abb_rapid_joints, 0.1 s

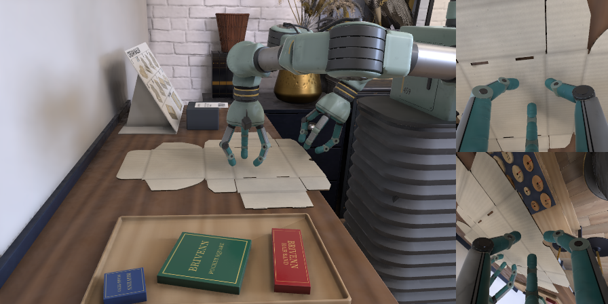R joints 96 11 -101 143 -161 125 148, 367 -33 40, 50 0 -87, -43 87 -25, 44, tips 0 -30 147, 26 15 147, -26 15 147. L joints 99 15 -104 78 -108 96 56, 560 53 33, 0 0 -100, 92 40 0, 50, tips 0 33 147, 29 -17 147, -29 -17 147. Torso joints 304. Base. Camera 681 941 370, -8 -94 -34, -100 9 1
T_ROB_R: MoveAbsJ [95.6,10.8,-101.1,142.8,-160.8,124.7,148.3], vmax, fine, tool0;
T_ROB_R: g_MoveTo 44.4;
T_ROB_R: Set_thumb [0.0,-29.7,147.0];
T_ROB_R: Set_index [26.4,15.2,146.8];
T_ROB_R: Set_middle [-26.3,15.3,146.8];
T_ROB_L: MoveAbsJ [98.5,14.6,-104.2,78.0,-108.3,95.6,56.3], vmax, fine, tool0;
T_ROB_L: g_MoveTo 50.4;
T_ROB_L: Set_thumb [0.0,33.4,147.2];
T_ROB_L: Set_index [28.6,-16.6,146.6];
T_ROB_L: Set_middle [-28.6,-16.8,146.9];
Set_torso [304.3];
Set_base [0.0,0.0,0.0];

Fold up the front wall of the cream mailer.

T_ROB_R: MoveAbsJ [94.4,11.0,-103.8,141.4,-162.5,122.4,148.9], vmax, fine, tool0;
T_ROB_R: g_MoveTo 44.9;
T_ROB_R: Set_thumb [0.0,-30.4,146.2];
T_ROB_R: Set_index [26.4,14.7,147.0];
T_ROB_R: Set_middle [-26.4,14.7,147.0];
T_ROB_L: MoveAbsJ [96.8,14.5,-104.6,77.4,-109.0,94.1,56.6], vmax, fine, tool0;
T_ROB_L: g_MoveTo 80.8;
T_ROB_L: Set_thumb [0.0,48.9,147.1];
T_ROB_L: Set_index [41.8,-24.6,146.5];
T_ROB_L: Set_middle [-42.1,-24.8,146.9];
Set_torso [302.7];
